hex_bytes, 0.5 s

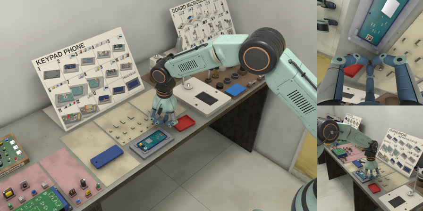R 22 835 930, 2 100 5, -68 -3 73, 9, tips 0 -13 133, 11 6 134, -11 6 133. Camera 866, 0 63 78, 100 0 0

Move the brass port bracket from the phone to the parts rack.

76485A809800800800FFF800800800800800800800800800
